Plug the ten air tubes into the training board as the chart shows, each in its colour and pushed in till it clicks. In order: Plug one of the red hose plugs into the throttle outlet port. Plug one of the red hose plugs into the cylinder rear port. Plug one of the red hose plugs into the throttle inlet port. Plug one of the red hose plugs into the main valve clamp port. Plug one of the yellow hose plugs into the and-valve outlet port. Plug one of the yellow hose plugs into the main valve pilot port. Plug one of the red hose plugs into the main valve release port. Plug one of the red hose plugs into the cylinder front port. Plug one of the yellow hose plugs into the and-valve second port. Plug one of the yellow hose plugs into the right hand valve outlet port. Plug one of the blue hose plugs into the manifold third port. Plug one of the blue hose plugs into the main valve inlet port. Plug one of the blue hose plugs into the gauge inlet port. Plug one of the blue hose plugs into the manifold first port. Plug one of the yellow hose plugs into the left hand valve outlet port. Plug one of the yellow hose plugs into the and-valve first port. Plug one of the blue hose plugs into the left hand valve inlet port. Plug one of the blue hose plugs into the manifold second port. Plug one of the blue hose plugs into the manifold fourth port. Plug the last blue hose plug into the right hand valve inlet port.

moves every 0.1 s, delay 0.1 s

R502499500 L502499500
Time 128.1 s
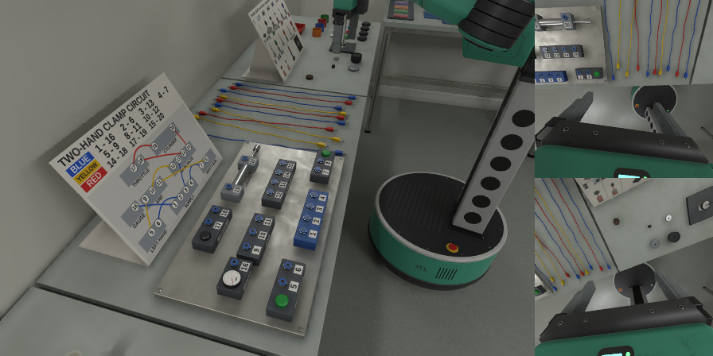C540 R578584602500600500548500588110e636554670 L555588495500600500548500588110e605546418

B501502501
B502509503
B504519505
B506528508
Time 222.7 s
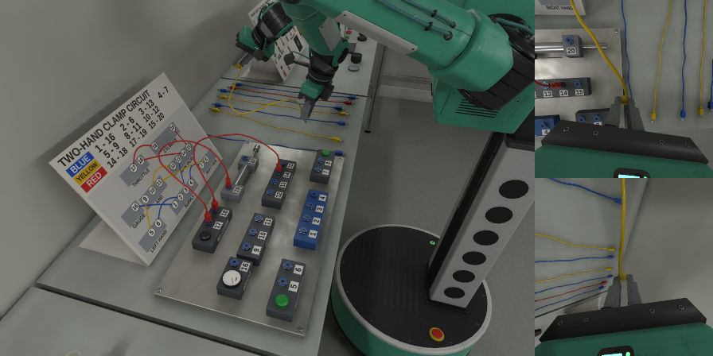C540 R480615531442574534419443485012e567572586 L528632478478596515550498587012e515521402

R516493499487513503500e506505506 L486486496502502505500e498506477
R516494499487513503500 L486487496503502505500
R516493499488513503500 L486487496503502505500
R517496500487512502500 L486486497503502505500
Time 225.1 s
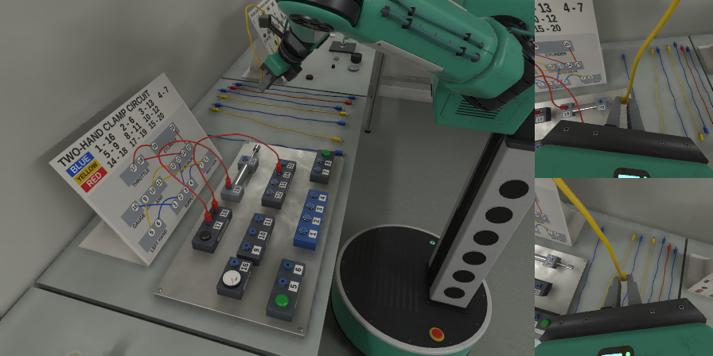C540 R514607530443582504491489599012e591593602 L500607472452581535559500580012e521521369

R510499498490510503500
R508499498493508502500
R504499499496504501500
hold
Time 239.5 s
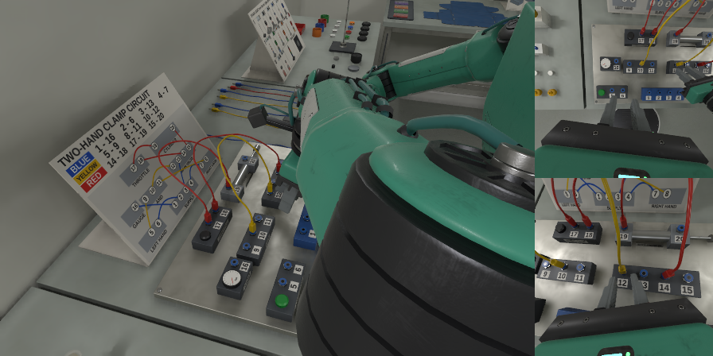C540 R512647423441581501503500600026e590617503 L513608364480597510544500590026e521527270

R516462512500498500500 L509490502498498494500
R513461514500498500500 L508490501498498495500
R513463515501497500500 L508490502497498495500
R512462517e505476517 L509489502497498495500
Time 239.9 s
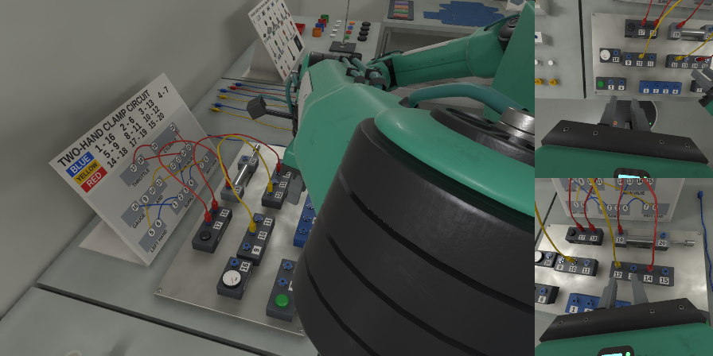C540 R518632428441580500499500600026e592610509 L516604365488599507541499591026e521525272

R511462518500498500500e506475517 L510489502497498494500
R509462519500498500500e508476517 L510489502497498494500
R508464519500498500500e509478515 L510490502497498495500
R506470515 L508491501498498496500
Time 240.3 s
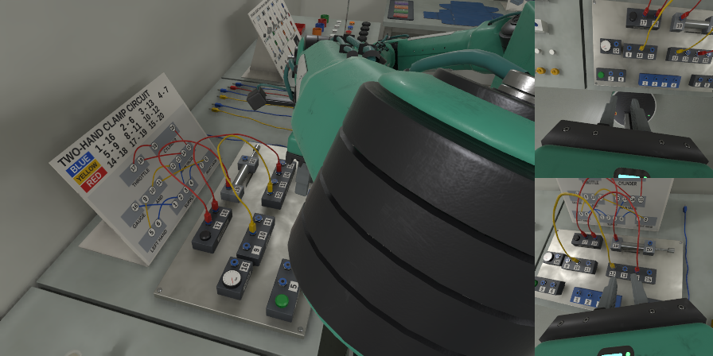C540 R522616436440580498496500600026e595600516 L519600366496600502538500592026e521522275

R505478511500499500500 L505494500499499497500
R503488505 L503497500
R501495501
hold
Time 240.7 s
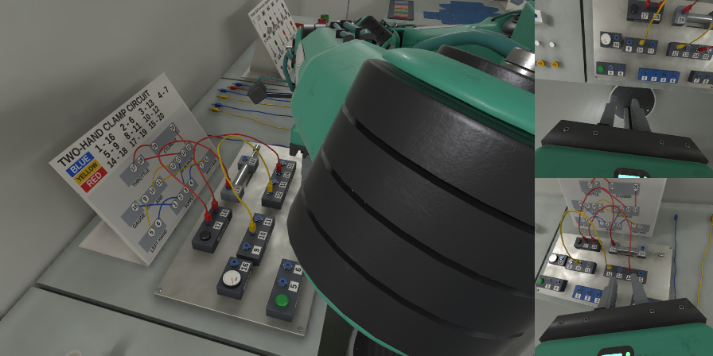C540 R524609440441580497495500600026e597597518 L521598367499600500537500593026e521522276

hold
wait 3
R501500499
hold
hold
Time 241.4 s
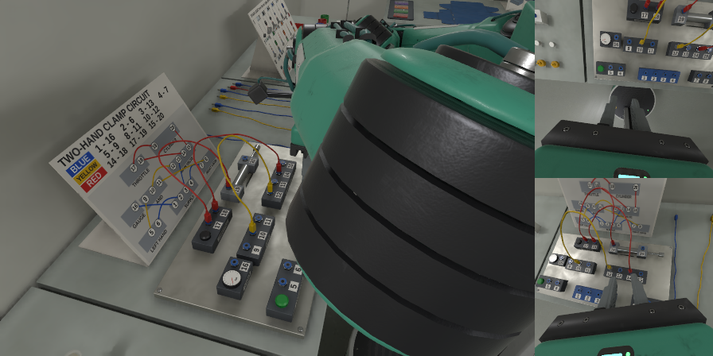C540 R523609440441580497495500600026e596597518 L521598367499600500537500593026e521522276

hold
B500499500
B501494500
B502486500
L501499501499500500500 B503478500
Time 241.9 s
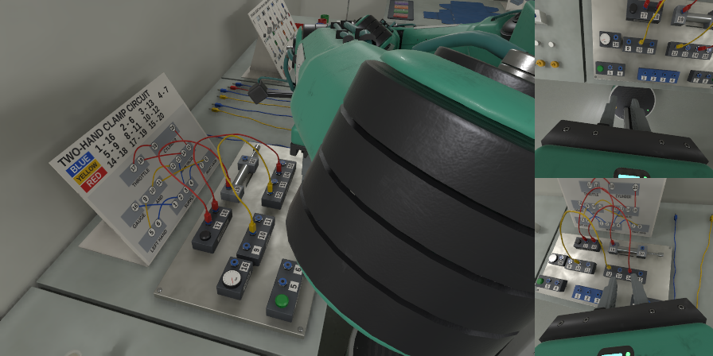C540 R524609441441580498495499600026e597597521 L521598368499600501537500593026e521522278

B504470500
L502499503 B505464500
B506457500
B507451500
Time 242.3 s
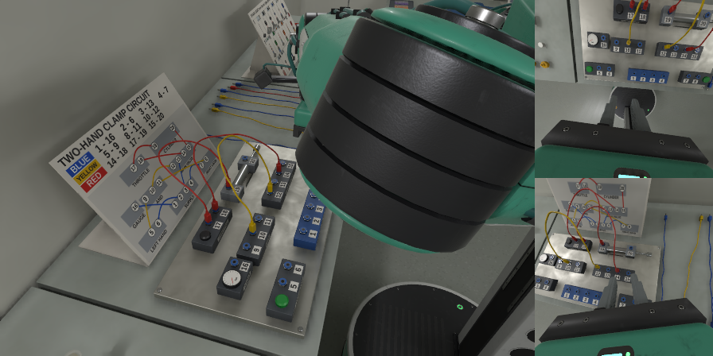C540 R526609456441580497495500600026e599597535 L524598383499600500537500593026e523522293

B507445500
B508441500
B509436499
B510432499
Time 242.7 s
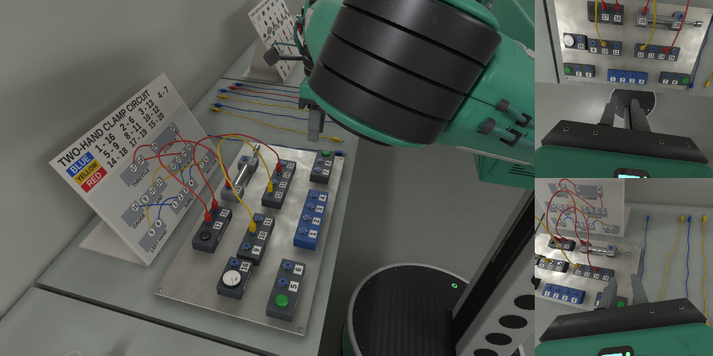C540 R530609481441580497495500600026e603597559 L528598408499600500537500593026e527522317

B509429500
B510427500
B510426500
B510426499
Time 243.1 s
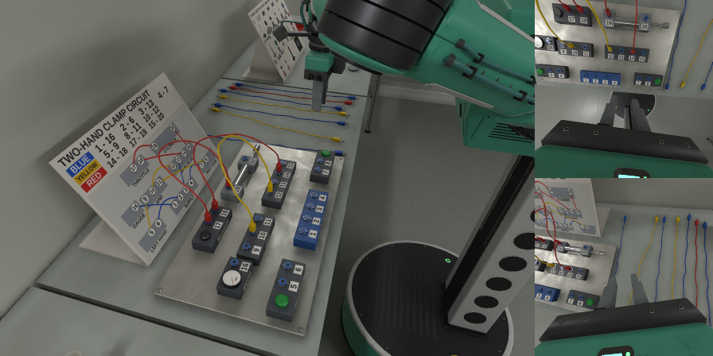C540 R535609511440580497495500600026e608597589 L533598438499600500537501593026e532522347

B510426499
B510427500
B510429500
B509432500
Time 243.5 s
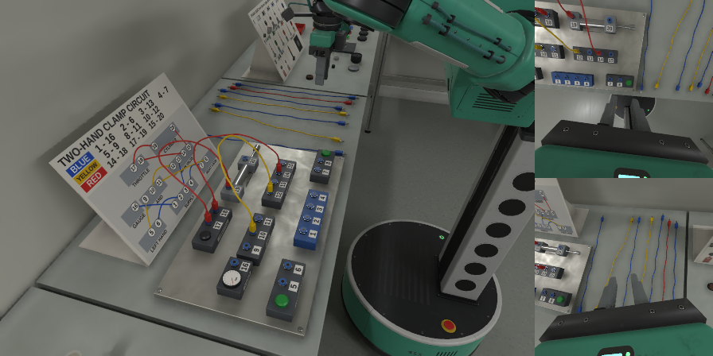C540 R540609542441580497495500600026e613597620 L537598469499600500537501593026e537522378

B509435499
B508439500
B508444500
B507450500
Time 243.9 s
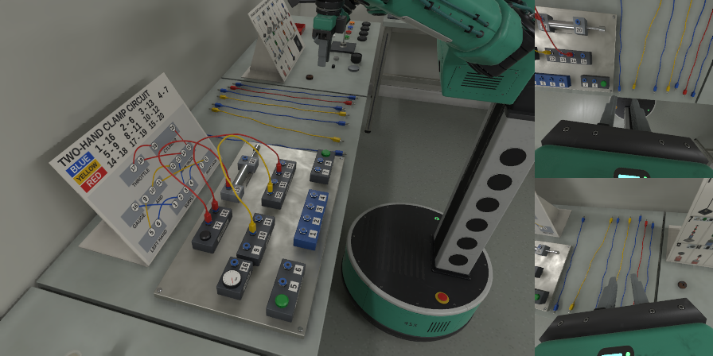C540 R544609568440580497495500600026e618597645 L542598494499600499538501593026e541522404

B506456499
B505462500
B504469500
B503476500
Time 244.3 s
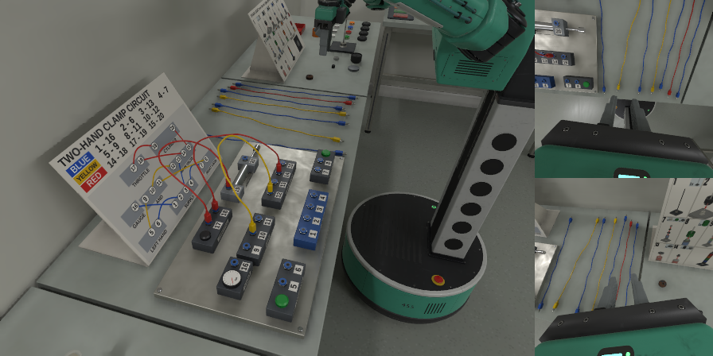C540 R547609584440580497495500600026e620597662 L545598511499600499538501593026e544522420

B502484500
B502492500
hold
hold
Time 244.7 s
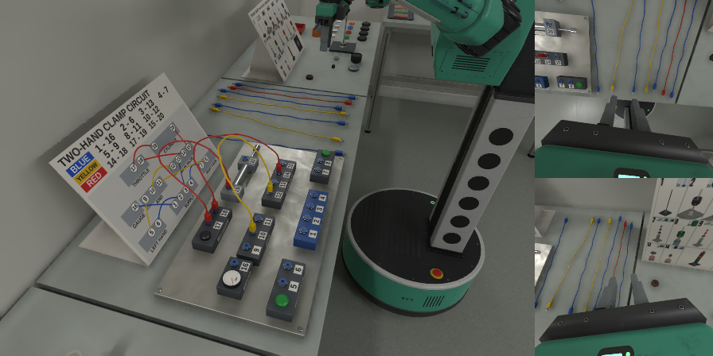C540 R548609588440580497495500600026e621597666 L545598515499600500538501593026e544522424

hold
hold
hold
hold
